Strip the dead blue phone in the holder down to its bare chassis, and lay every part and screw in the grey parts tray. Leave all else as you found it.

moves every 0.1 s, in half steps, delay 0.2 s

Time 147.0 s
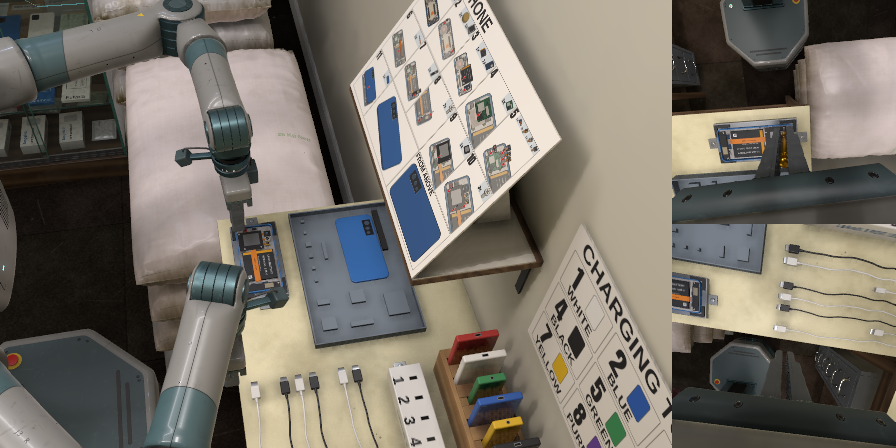C552 R466782385500600500523500403008e446723303 L459795474500600500482500598010e425734552

L497498501500654500500
L499500502500646500500
L499502502500608500500
L499504502500556500500
L497504501500480500500
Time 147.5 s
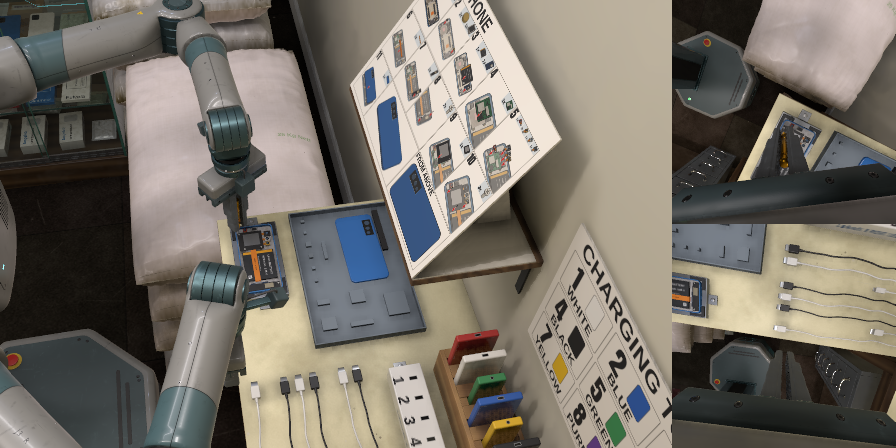C552 R466782385500600500523500403008e446723302 L459795475500600500575500567010e425733552

L497504501500418500500e499500502
L497504501500374500500
L497504501500354500500
L498504499500348500500
L498504499500346500500
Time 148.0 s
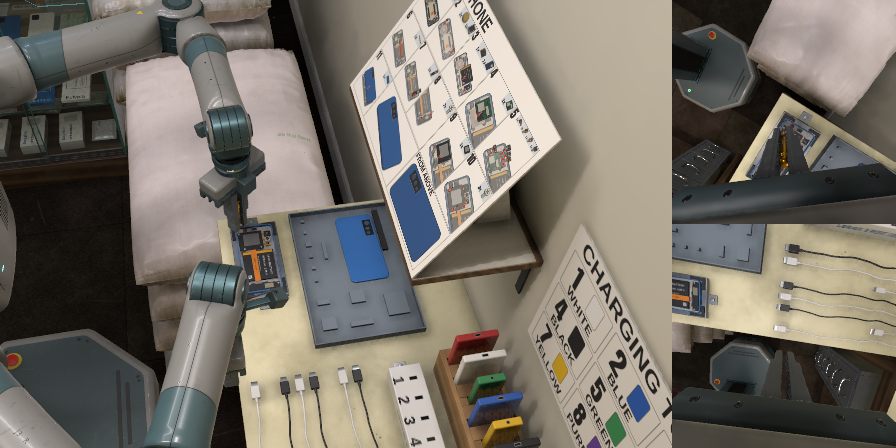C552 R466782385500600500523500403008e446723303 L459795474500600500553500585010e425732552

L498504499500344500500
L498504499500344500500
L498504499500342500500
L498504499500342500500e501508498
L498504499498342499500
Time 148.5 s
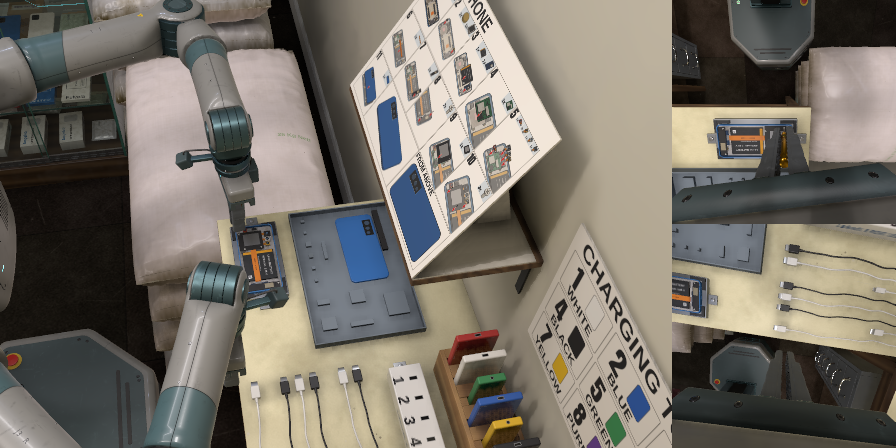C552 R466782385500600500523500403008e446723303 L459795474500600500455500589010e425734552

L497504501498344499500
L498504499498344499500
L500504500500344500500
L500504500500344500500
L500504500500344500500
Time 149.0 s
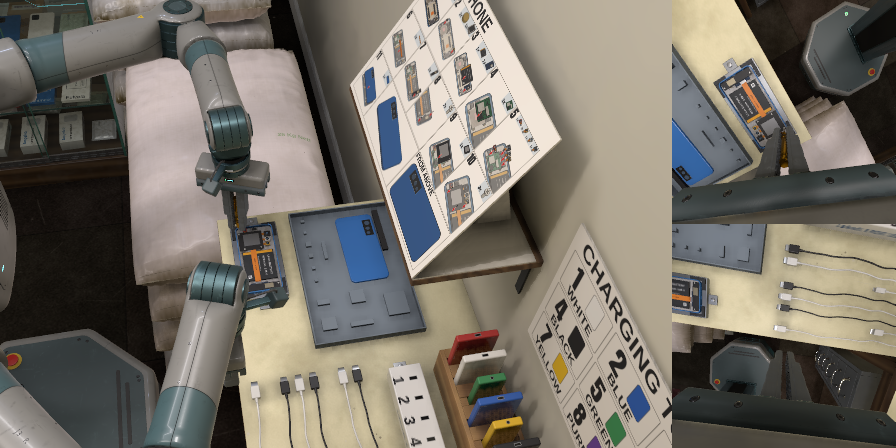C552 R466782385500600500523500403008e446723303 L459795474500600500400500506010e425735552

L499504502500342500500e501508498
L499504502498342499500
L499502502498342499500
L499502504498344499500
L497504503500344500500
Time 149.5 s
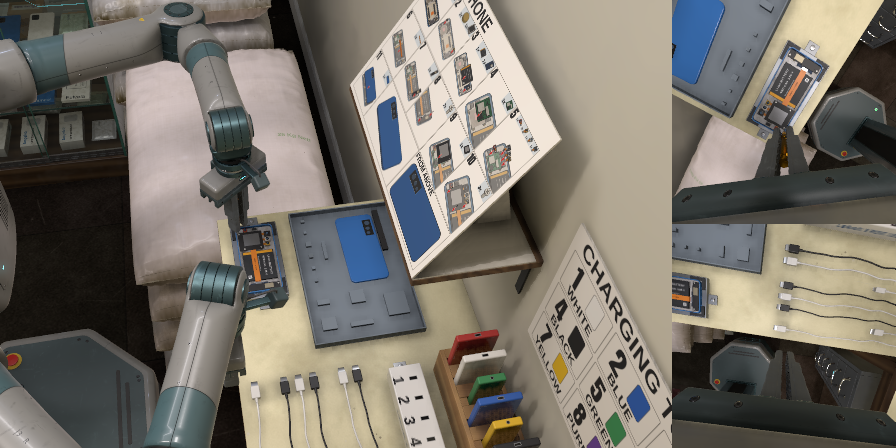C552 R466782385500600500523500403008e446723303 L459795474500600500445500416010e425737551

L497504501500344500500
L497504501500344500500
L497504501500344500500
L497504501498342499500e498512499
L497504501498342499500
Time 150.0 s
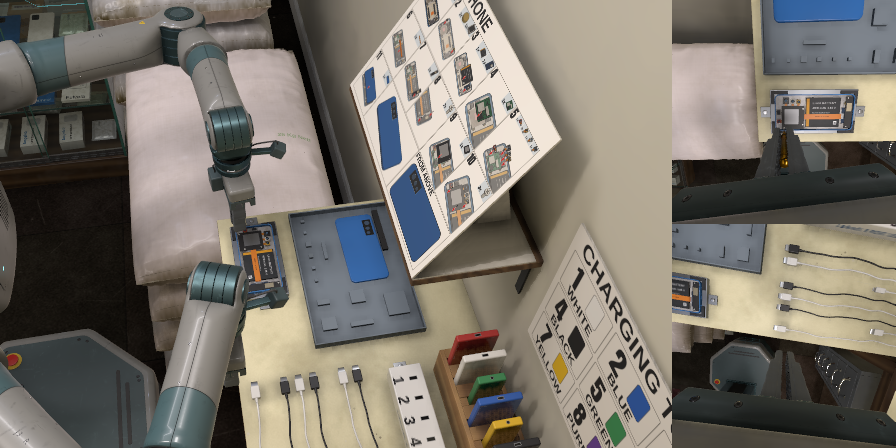C552 R466782385500600500523500403008e446723303 L459795475500600500544500410010e425739551

L497504501500342500500
L497504503500352500500
L497504501500390500500
hold
L497504501501470498500
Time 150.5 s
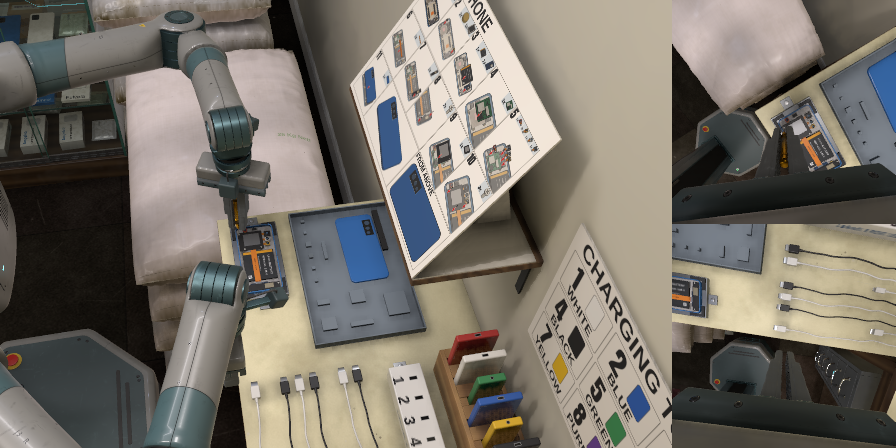C552 R466782385500600500523500403008e446723303 L459795475500600500600500491010e425741551

hold
hold
hold
hold
L497500501
L497496501500506500500
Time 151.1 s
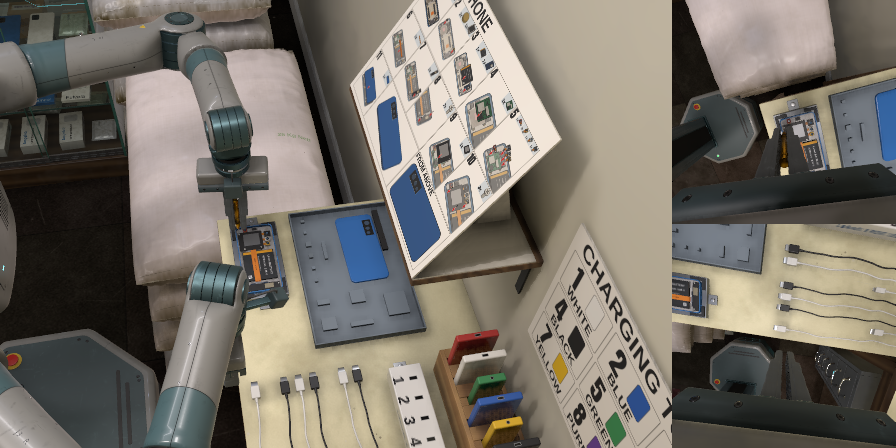C552 R466782385500600500523500403008e446723303 L459795475500600500599500510010e425742551

L497494501500544500500
L497494501500590500500
L497496501500626500500
L497498501500644500500e499488504
L499498502500650500500
L499498502500654500500
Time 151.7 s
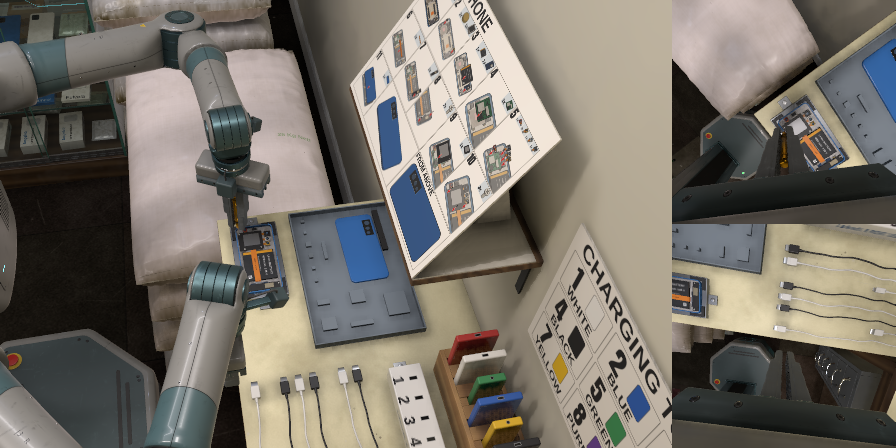C552 R466782385500600500523500403008e446723303 L459794475500600500594500465010e425741551

L500498500500654500500
L498498499500654500500
L498498499500654500500
L498498499500654500500
L498500499500654500500e502488501
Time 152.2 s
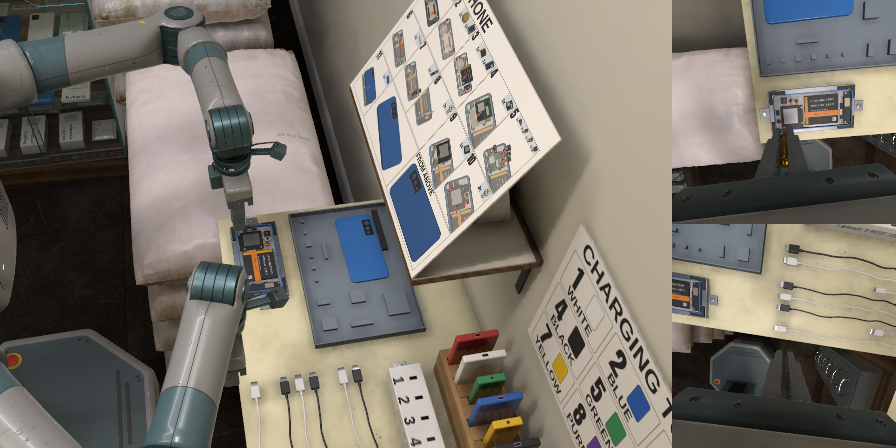C552 R466782385500600500523500403008e446723302 L459794475500600500517500401010e425739551

L498500499501654498500
L498498499501654498500
L497498501501654498500
L496498501500654500500
L496498501500654500500
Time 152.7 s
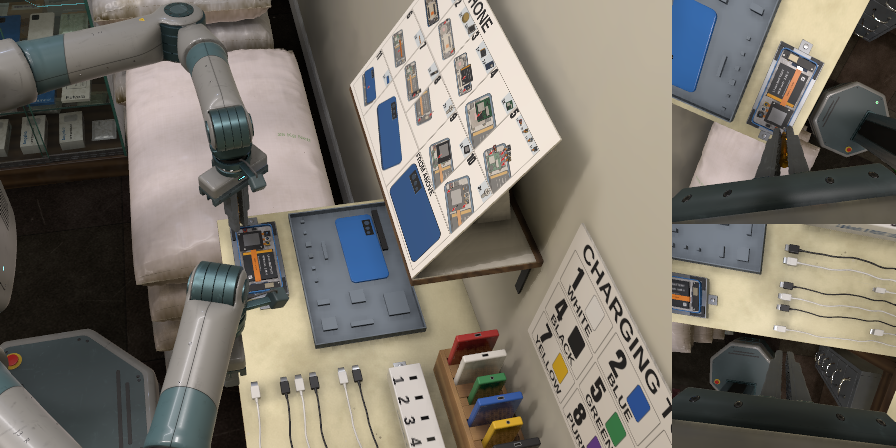C552 R466782385500600500523500403008e446723302 L459794474500600500423500436010e425737551

L496498501500654500500
L497498501500654500500e503488499
L497500501501654498500
L497498501501654498500
L497498501500654500500
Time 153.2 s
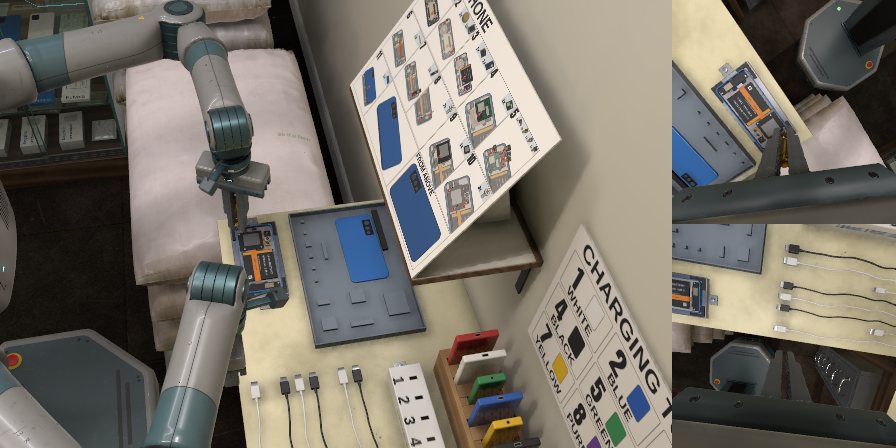C552 R466782385500600500523500403008e446723303 L459794474500600500406500534010e425736551

L497498501500654500500
L497500501500654500500
L497498501500654500500e499490502
L497498503500654500500
L497498503500654500500
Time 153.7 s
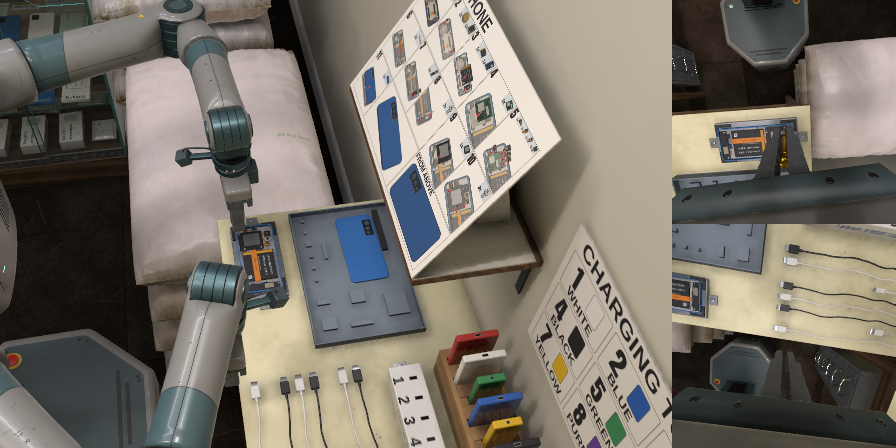C552 R466782385500600500523500403008e446723303 L459794474500600500482500598010e425734552

L497498503500654500500
L497498501500646500500
L497500501500608500500
L497504501500556500500
L497504501500484500500
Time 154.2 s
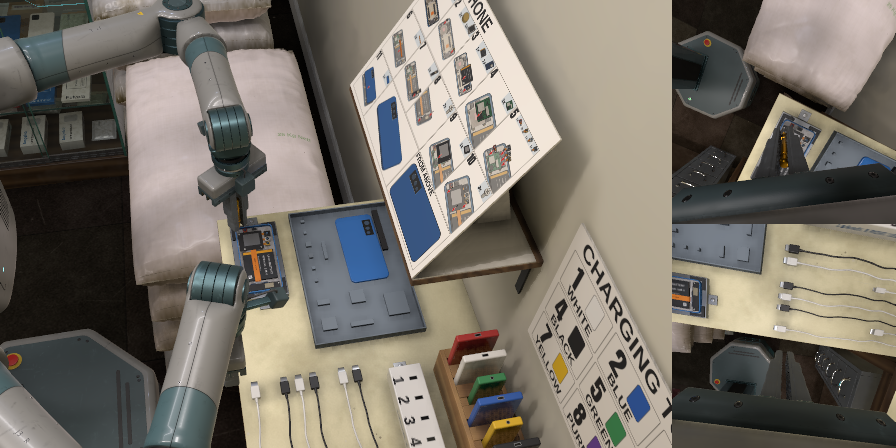C552 R466782385500600500523500403008e446723303 L459794475500600500574500567010e425733552

L497502501500424500500
L497502501500384500500
L497502501500366500500e500504500
L497502501500360500500
L497502501500358500500
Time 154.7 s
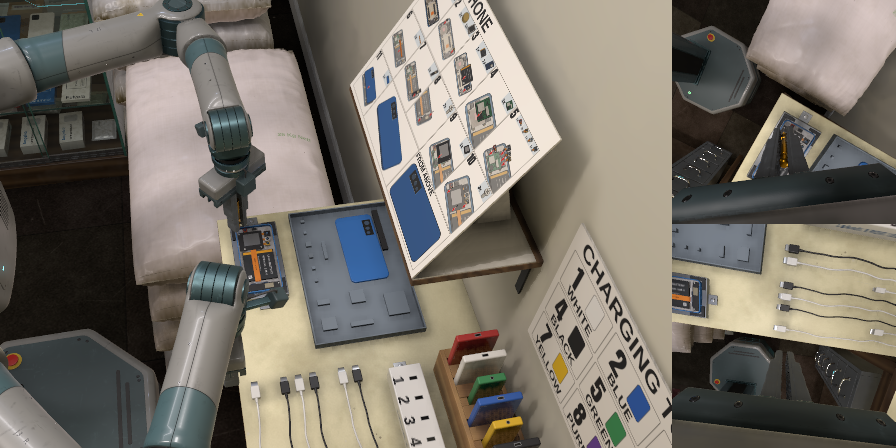C552 R466782385500600500523500403008e446723303 L459795474500600500556500583010e425733552

L497502501500356500500
L497502501500356500500
L497502501500356500500
L497502501500356500500
L497502501500356500500
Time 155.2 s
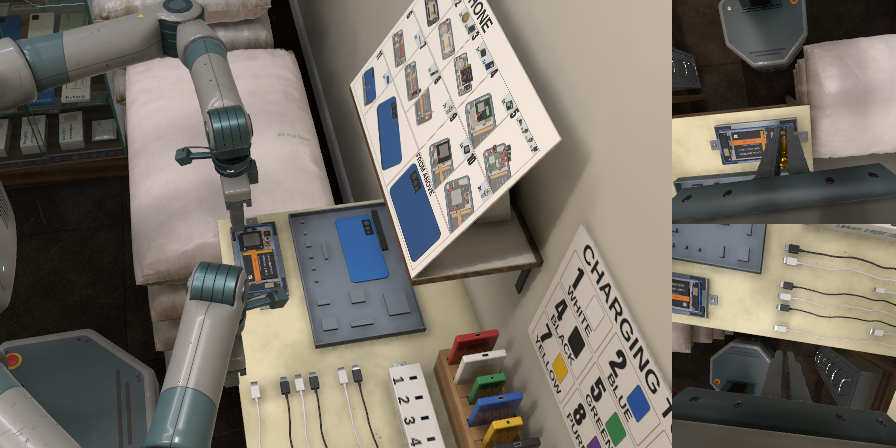C552 R466782385500600500523500403008e446723303 L459795474500600500465500594010e425734552

L497502501500356500500e501506498
L497502501500356500500
L497502501500356500500
L497502501499356502500
L497502501499354502500
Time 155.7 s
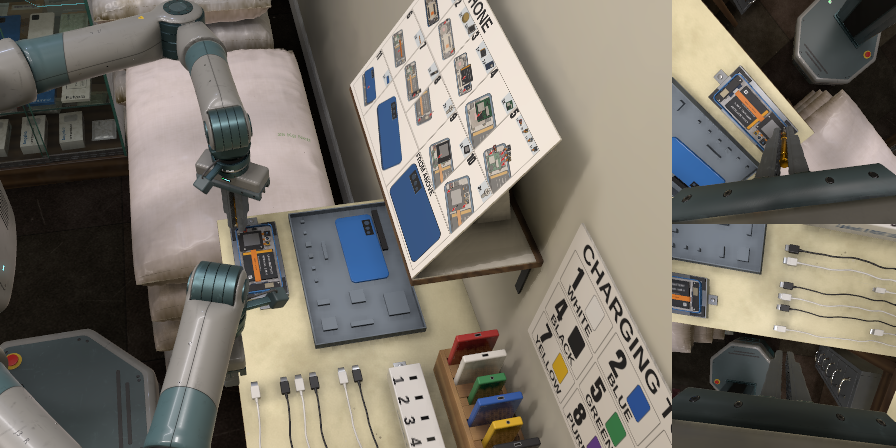C552 R466782385500600500523500403008e446723303 L459795474501600500403501525010e425736552

L497502501499354502500
L497502501500356500500
L497502501500356500500e501508498
L497502501500356500500
L497502501497356501500
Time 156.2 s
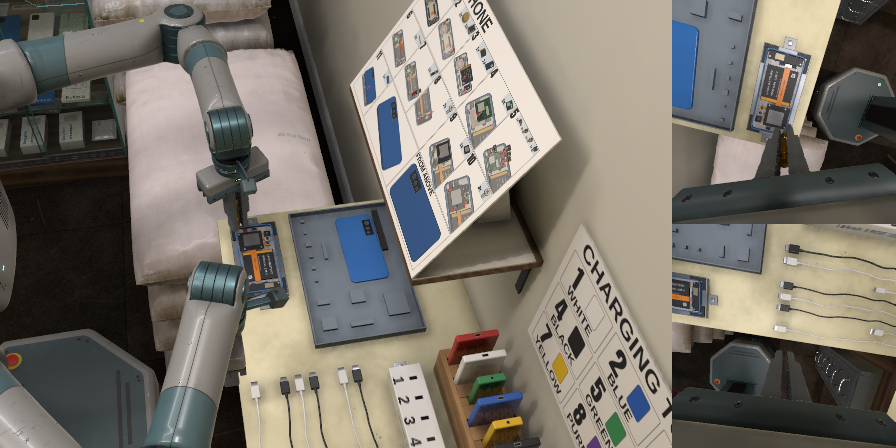C552 R466782385500600500523500403008e446723303 L459795474501600500424500435010e425738551

L497502501497356501500
L497502501498356499500
L497502501500362500500
L498502499500398500500
hold
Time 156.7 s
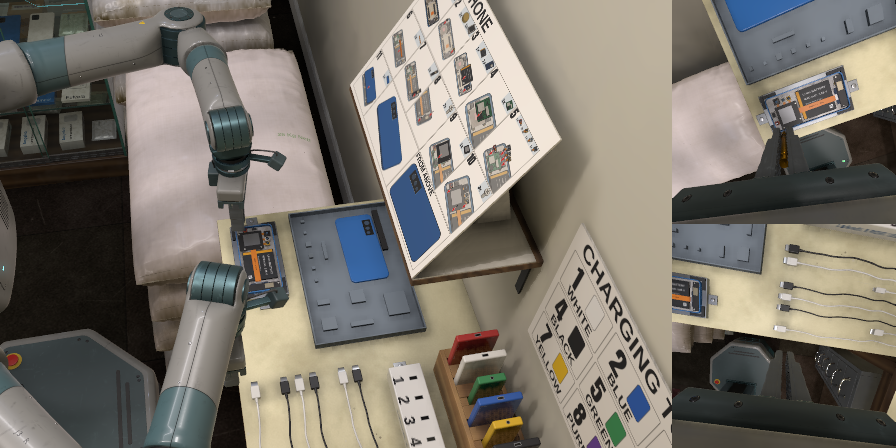C552 R466782385500600500523500403008e446723303 L459795475500600500510500401010e425739551

hold
L498502499498490499500
hold
hold
hold
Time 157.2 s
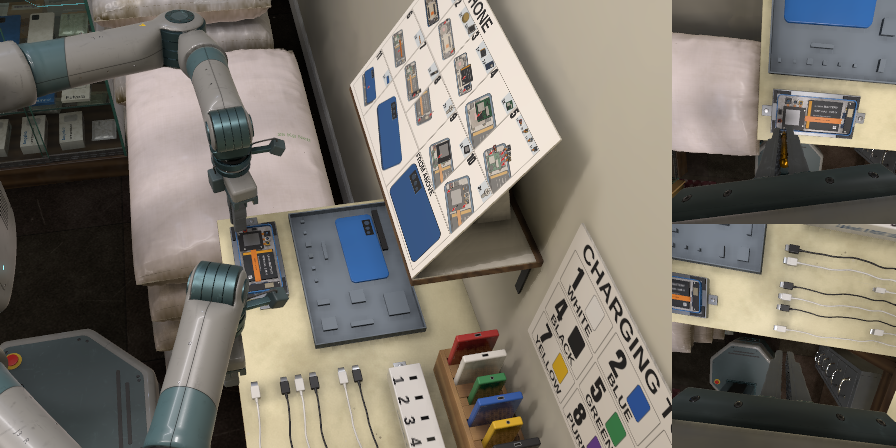C552 R466782385500600500523500403008e446723303 L459795474500600500543500410010e425741551

L497502501500542500500e499494504
L497502501500586500500
L497502501500622500500
L497502501500622500500
L497502501500554500500
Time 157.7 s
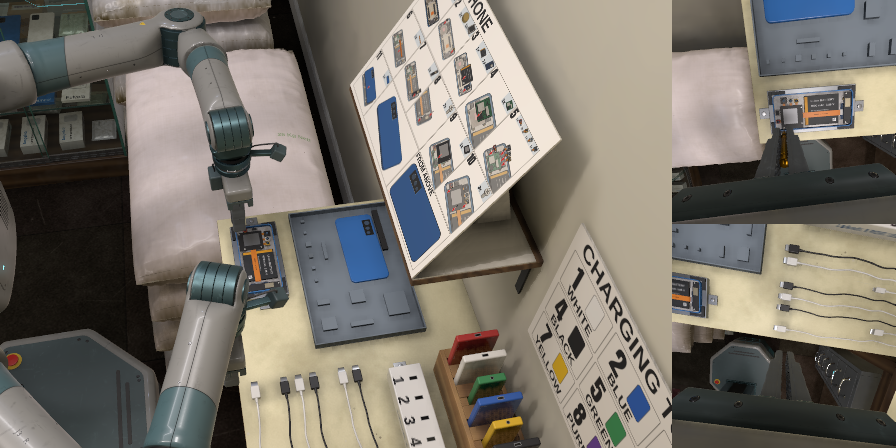C552 R466782385500600500523500403008e446723303 L459795474500600500520500402010e425740551

L497502501500472500500
L497502501500404500500
L497502501500372500500e501508498
L497500501500358500500
L497498503498352499500
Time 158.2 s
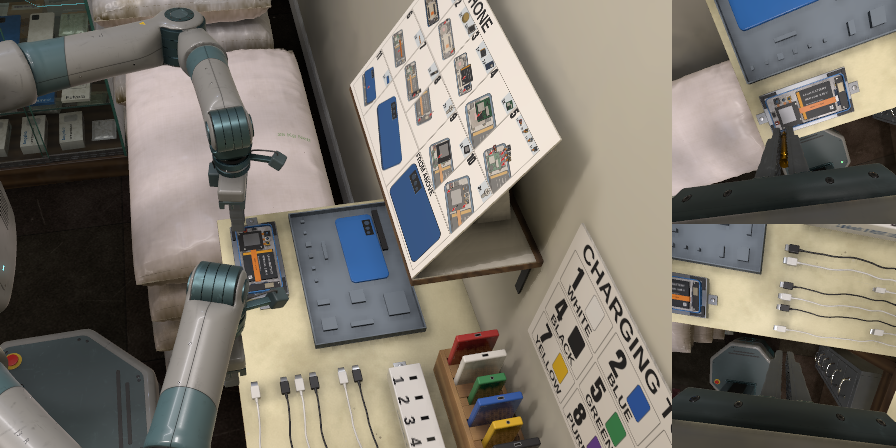C552 R466782385500600500523500403008e446723303 L459795474500600500512500401010e425740551

L497496503498348499500
L497494503498348499500
L497492501500350500500
L497492501500366500500
L499494497500442500500
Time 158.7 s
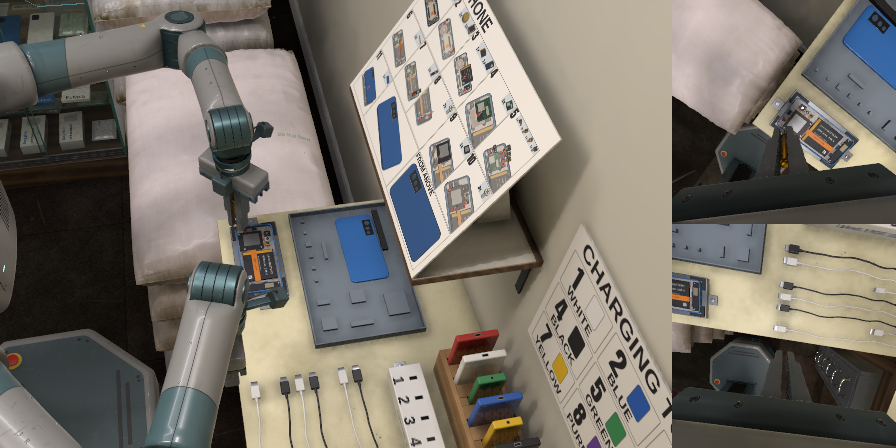C552 R466782385500600500523500403008e446723303 L459794475500600500590500456010e425741551

L499496496500530500500e506482496
L501496490500600500500e510456495
L503498484500634500500e511456493
L506498477500648500500e516466482
L505498472500652500500
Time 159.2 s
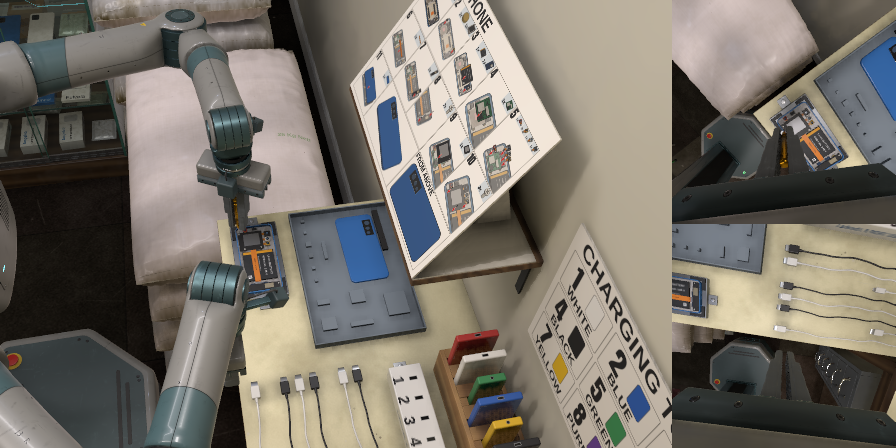C552 R466782385500600500523500403008e446723303 L460794474500600500593500464010e425740550

L507498466500652500500
L508496463500652500500
L507496458498652499500
L508496456499652497500
L509498454499654497500
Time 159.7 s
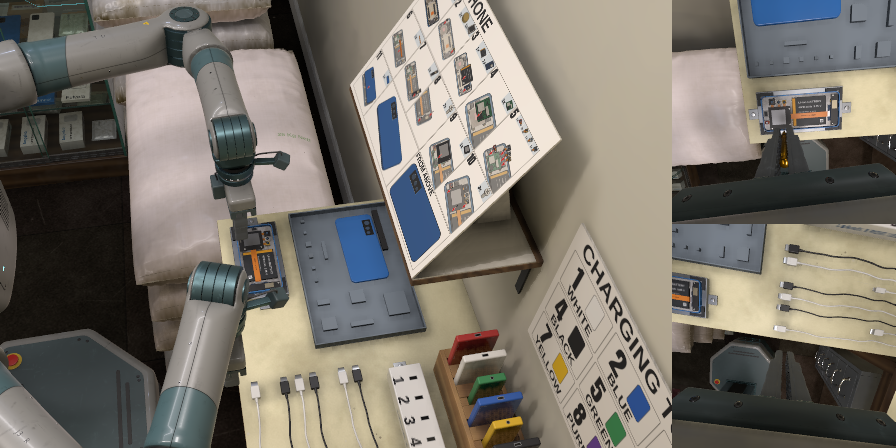C552 R466782385500600500523500403008e446723303 L461793467500600500518500402010e429735546

L509498452501654498500e524490457
L509500452501654498500e526486452
L508500450501652498500
L507500452500652500500
L507498452500652500500
